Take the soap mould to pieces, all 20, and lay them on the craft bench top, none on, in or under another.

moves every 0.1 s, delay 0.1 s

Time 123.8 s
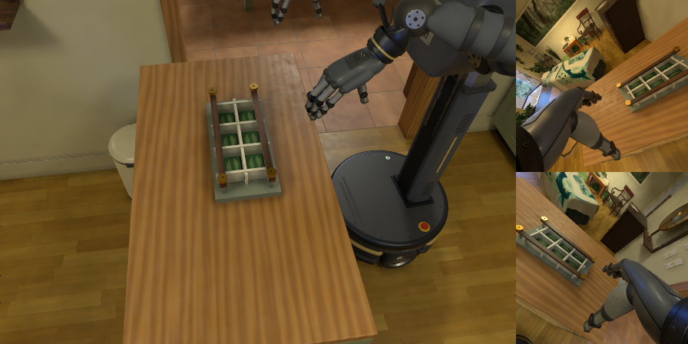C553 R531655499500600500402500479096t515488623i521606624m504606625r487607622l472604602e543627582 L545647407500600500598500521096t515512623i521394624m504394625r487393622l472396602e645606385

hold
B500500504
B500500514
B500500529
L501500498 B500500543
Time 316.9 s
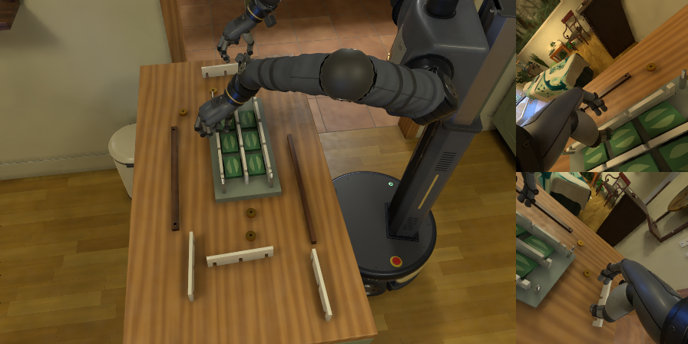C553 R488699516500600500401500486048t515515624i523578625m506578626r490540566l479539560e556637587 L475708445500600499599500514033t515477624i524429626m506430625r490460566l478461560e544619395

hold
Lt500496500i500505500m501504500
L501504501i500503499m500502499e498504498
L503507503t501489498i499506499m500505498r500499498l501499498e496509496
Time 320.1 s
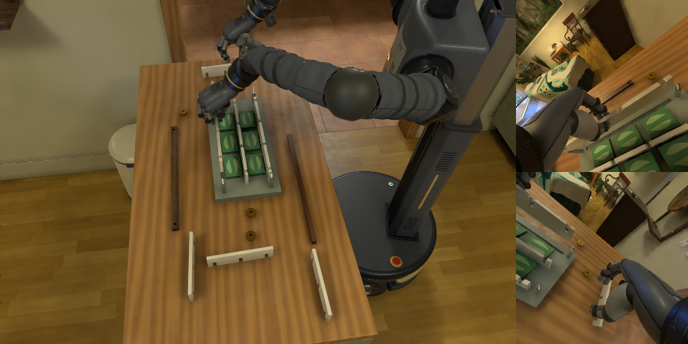C553 R488699516500600500401500486048t515515624i523578625m506578626r490540566l479539560e556637587 L475695446500600500599500514003t515463624i524446625m507446625r490460559l479460553e545623387

L478500473
L475517469r500499498l500499499
L475526469
L477529473500501500500
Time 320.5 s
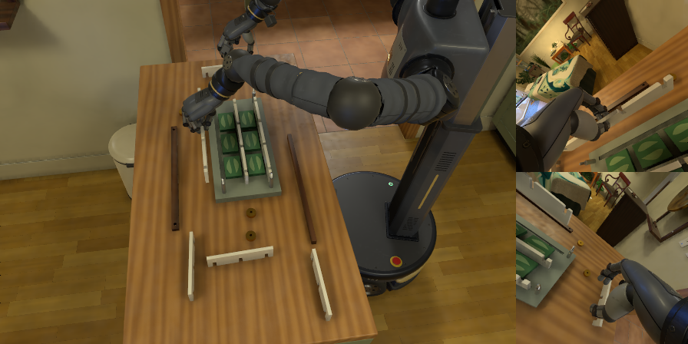C553 R488699516500600500401500486048t515515624i523578625m506578626r490540566l479539560e556637587 L465696435500600500599500514003t515463624i524446625m507446625r490458557l478459551e546626384

L481531476r499498499
L486530483
L491527489
L496516495
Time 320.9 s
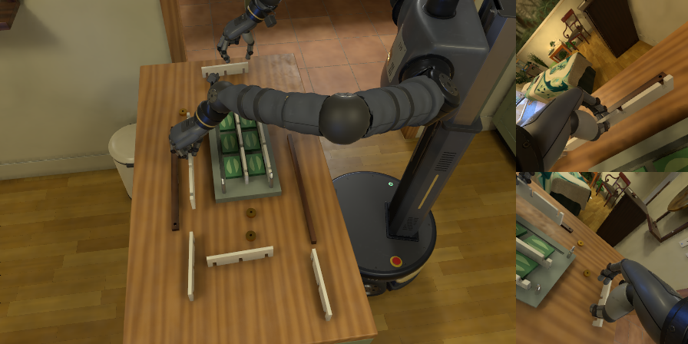C553 R488699516500600500401500486048t515515624i523578625m506578626r490540566l479539560e556637587 L458708426501600500599499513003t515463624i524446625m507446625r490457556l478458551e543633382

L500504499500500501500
hold
hold
hold
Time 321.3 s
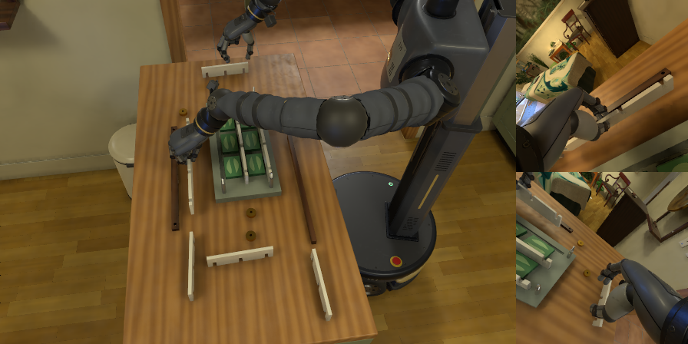C553 R488699516500600500401500486048t515515624i523578625m506578626r490540566l479539560e556637587 L457713424500600500599500513003t515463624i524446625m507446625r490457556l478458551e542635382

hold
L500508500
L501516500
L501515500
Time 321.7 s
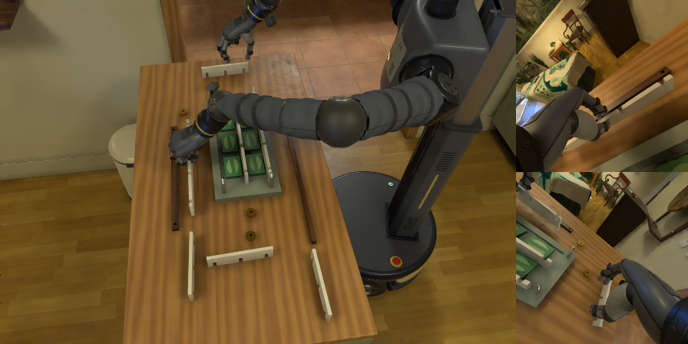C553 R488699516500600500401500486048t515515624i523578625m506578626r490540566l479539560e556637587 L457715424500600500599500513003t515463624i524446625m507446625r490457556l478458551e542636382

L501509501
L501504500
L501501500
hold
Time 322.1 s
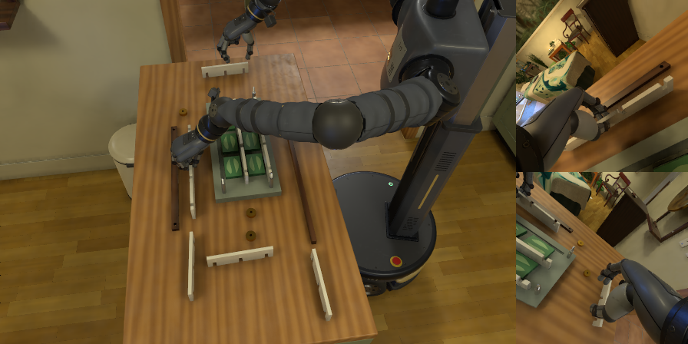C553 R488699516500600500401500486048t515515624i523578625m506578626r490540566l479539560e556637587 L457719424500600500599500513003t515463624i524446625m507446625r490457556l478458551e541637383

hold
L501499500t502484494i498508497m499508496
L501498500t501494498i499503499m500503499
L500497500t500501500i500499500m500499500
L500496500t500502500i500498500m500498500
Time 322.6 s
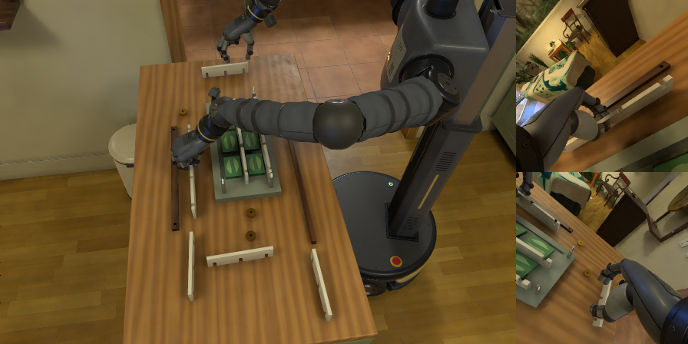C553 R488699516500600500401500486048t515515624i523578625m506578626r490540566l479539560e556637587 L458719424500600500599500513004t515464624i524445625m507445626r490457556l478458551e541637383

L500489500t500503500i500497500m500497500
L502482500t500504500i500496500m500496500
L509479505t500511500i500488500m500487500r500502504l501502502
L518479512i500487500m500487500r500501503l501502505
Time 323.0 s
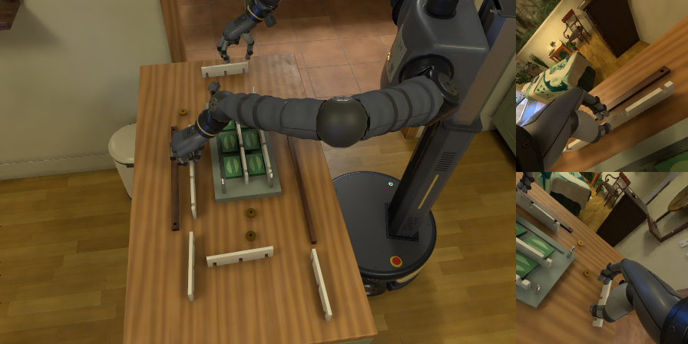C553 R488699516500600500401500486048t515515624i523578625m506578626r490540566l479539560e556637587 L458713425500600500599500513012t515468624i524441625m507441626r490457556l478458551e542635382

L527482520m499490500r500502507l500501504
L534486525r500501504l500501503
L536490526r500500504l500500502
L536493525r500500502
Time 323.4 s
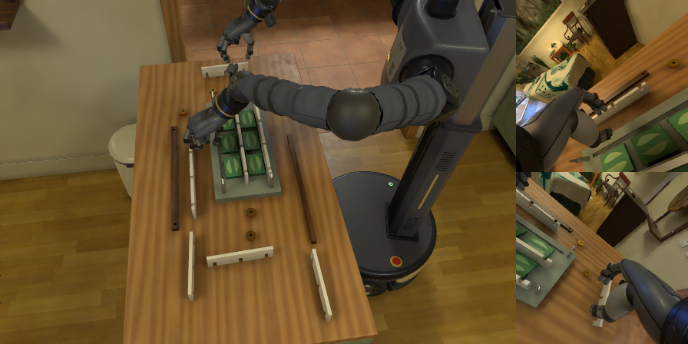C553 R488699516500600500401500486048t515515624i523578625m506578626r490540566l479539560e556637587 L471706434499600500599501513033t515477624i524429625m506429626r490459562l478461556e546629381

L537495524501499499500r500500502l501500502
L536498523r500500502
L530503520r500500502l500500502
L523508516l500500502
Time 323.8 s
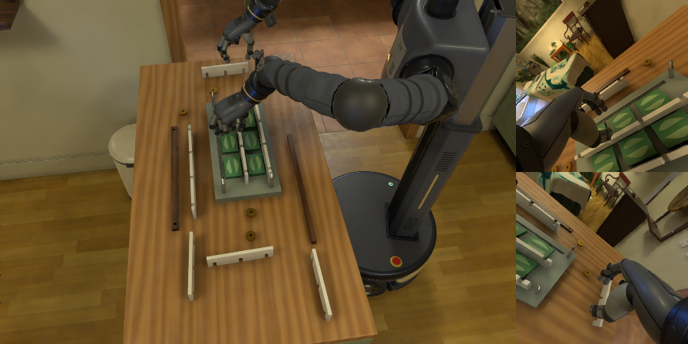C553 R488699516500600500401500486048t515515624i523578625m506578626r490540566l479539560e556637587 L487704444500600500599500514033t515477624i524429625m506429626r490459565l479461558e549624382

L512506509r500501501
hold
hold
L500500499500500500500
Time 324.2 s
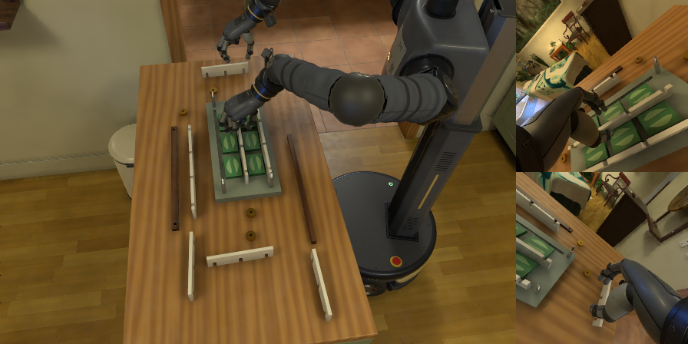C553 R488699516500600500401500486048t515515624i523578625m506578626r490540566l479539560e556637587 L491706448500600500599500514033t515477624i524429625m506429626r490460566l478461560e548623384

hold
L501502500t500496500i500505500m500505499
L500513502t500495500m500506499
L500523503i500505500m500506500
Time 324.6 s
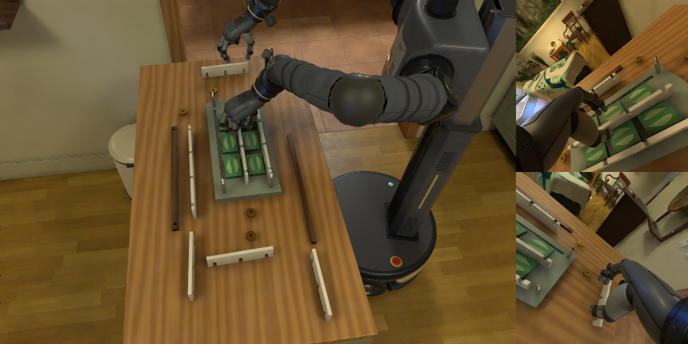C553 R488699516500600500401500486048t515515624i523578625m506578626r490540566l479539560e556637587 L492707448500600500599500514029t515475624i524432626m506431625r490460566l478461560e547624384

L500522502t500496500i500506500m500505500
L500515501t500496500i500505500m500505500
L501507500t500496500i500506500m500505500
L501502500t500496500i500506500m500505500
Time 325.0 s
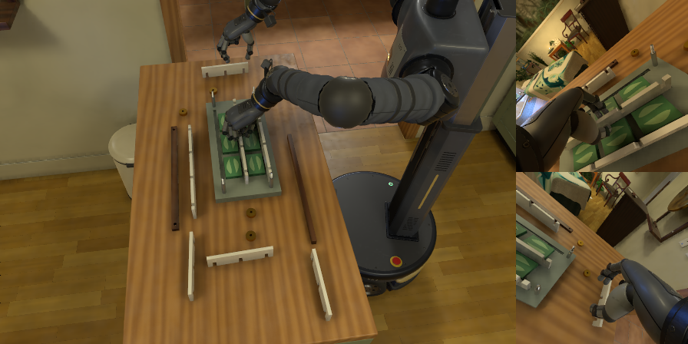C553 R488699516500600500401500486048t515515624i523578625m506578626r490540566l479539560e556637587 L491715448500600500599500514018t515471624i524438626m506437625r490460566l478461560e544627386

Lt500496500i500506500m500505500
Lt500496500i500506500m500505500
Lt500496500i500506500m500505500
Lt499500500i500503500m500505500
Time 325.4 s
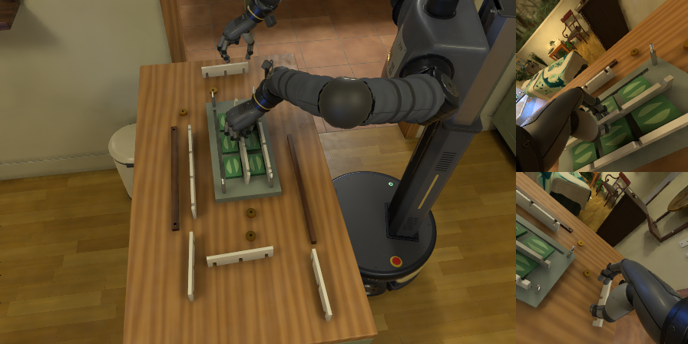C553 R488699516500600500401500486048t515515624i523578625m506578626r490540566l479539560e556637587 L492716448500600500599500514007t515466624i524445626m506444625r490460566l478461560e543627386

L501499500t500498500i499503499m500501500
L501498501t501489497i498506498m500503498r500500498l500500499
L501496501t502480493i498509496m500506496r500500497l501500497
L501492500t503476490i497512494m499510494r500500497
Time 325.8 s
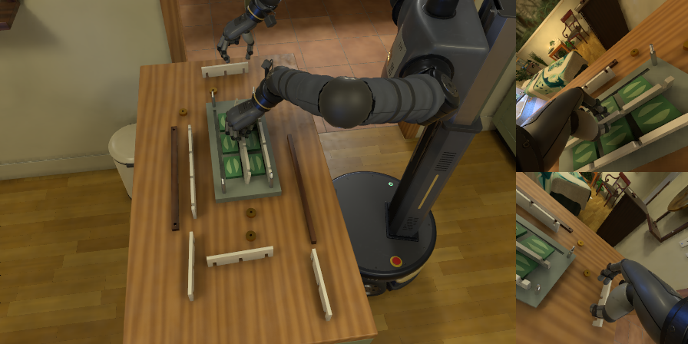C553 R488699516500600500401500486048t515515624i523578625m506578626r490540566l479539560e556637587 L492715448500600500599500514005t515466625i524446626m506446626r490460565l478461559e543627386

L500486500r500500497l501499497
L500480500t502478491i496514494m499511494r500500497l501500497
L500472501r500500497l500500498
L501464501r500500497l500500498e513488495
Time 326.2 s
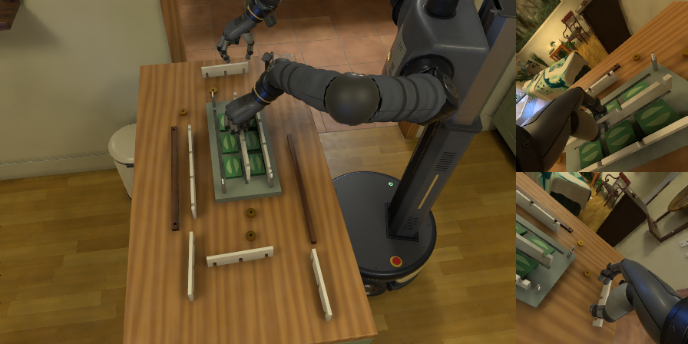C553 R488699516500600500401500486048t515515624i523578625m506578626r490540566l479539560e556637587 L492708448500600500599500514003t515463624i523446626m506446625r490460561l479460555e546624386

L503457495e519487490
L505454488r500499497l500499498e524488484
L509458478e528495476
L514466468
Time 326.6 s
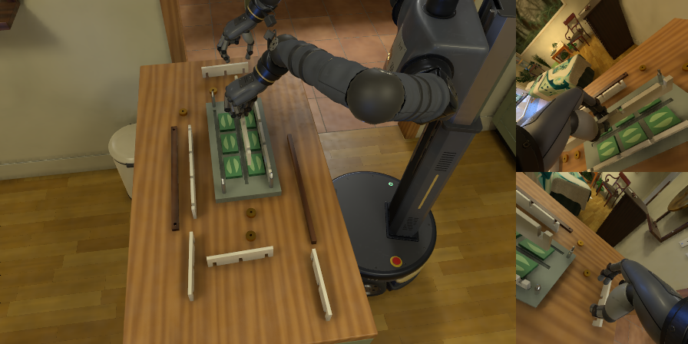C553 R488699516500600500401500486048t515515624i523578625m506578626r490540566l479539560e556637587 L493689445500600500599500514002t515463624i523446626m507446625r490460558l478460553e554619381

L516476460i498514495r500499499l500499498
L516484456
L516490454
L517494452r500499499
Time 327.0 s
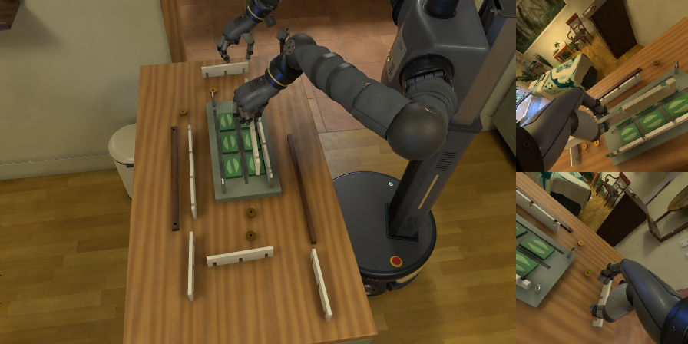C553 R488699516500600500401500486048t515515624i523578625m506578626r490540566l479539560e556637587 L500679427500600501599500514002t515464624i524447626m507446625r490459557l478459551e569624365

L517499452
L517503452
L517507453
L516510454
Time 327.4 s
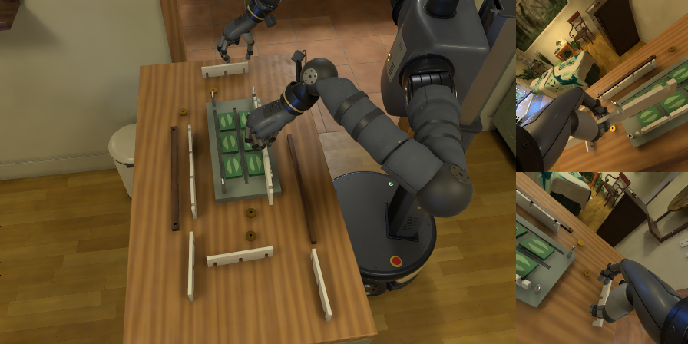C553 R488699516500600500401500486048t515515624i523578625m506578626r490540566l479539560e556637587 L508679406499600501599500514002t515464624i524447626m507446625r490458556l478459551e584646351

L516512454e515575498
L515514455498500499500e515568504
L515518455498500499500e517560509
L516522455e521552512
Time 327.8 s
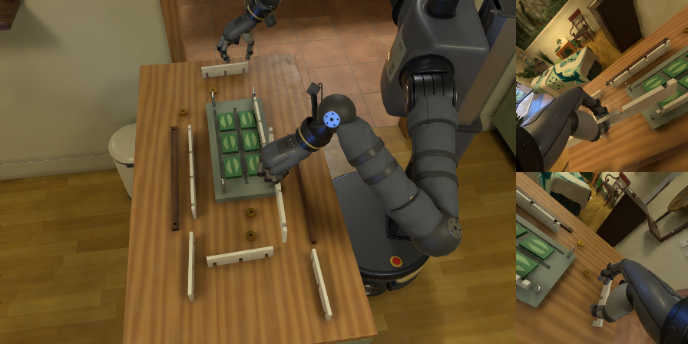C553 R488699516500600500401500486048t515515624i523578625m506578626r490540566l479539560e556637587 L515685386500600501599500513002t515464624i524447626m507446625r490458556l478459551e592679349

L517527456
L517531459
L515536465
L511540472499500500500
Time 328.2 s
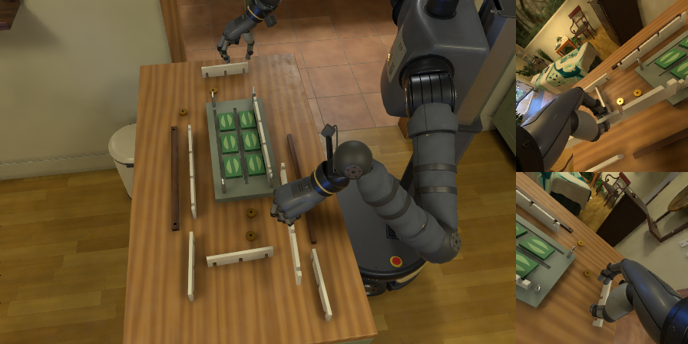C553 R488699516500600500401500486048t515515624i523578625m506578626r490540566l479539560e556637587 L522698368500600501599500513002t515464624i524447626m507446625r490458556l478459551e602701356

L506538482
L503532490
L501518496t504478492m498512494r499499500
L500505499
